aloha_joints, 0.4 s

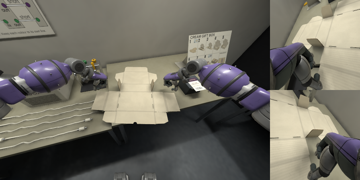R joints 80 49 -62 84 76 -60 -18, 561 -225 60, -9 -10 -99, 70 70 -14, 3, tips 16 15 107, 19 33 78, 5 34 78, -9 31 73. L joints 90 50 -77 83 83 -53 -18, 565 217 60, -9 10 -99, -68 72 14, 2, tips 16 -16 107, 19 -32 79, 5 -34 78, -9 -31 73. Torso joints 441. Base. Head 0 50. Camera 159 0 521, 64 0 -77, 0 -100 0
[1.571, 0.866, -1.350, 1.444, 1.456, -0.931, -0.306, 0.02, 0.016, -0.016, 0.107, 0.019, -0.032, 0.079, 0.005, -0.034, 0.078, -0.009, -0.031, 0.073, 1.399, 0.849, -1.086, 1.466, 1.326, -1.048, -0.306, 0.03, 0.016, 0.015, 0.107, 0.019, 0.033, 0.078, 0.005, 0.034, 0.078, -0.009, 0.031, 0.073, 0.441, 0.000, 0.000, 0.000, -0.001, 0.871]

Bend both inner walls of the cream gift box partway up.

[1.467, 1.004, -1.371, 1.478, 1.526, -0.819, -0.442, 0.03, 0.016, -0.016, 0.108, 0.020, -0.032, 0.079, 0.005, -0.034, 0.079, -0.009, -0.031, 0.073, 1.255, 0.987, -1.064, 1.503, 1.394, -0.935, -0.429, 0.03, 0.016, 0.016, 0.108, 0.019, 0.033, 0.078, 0.005, 0.034, 0.078, -0.009, 0.031, 0.073, 0.441, 0.000, 0.000, 0.000, 0.001, 0.870]
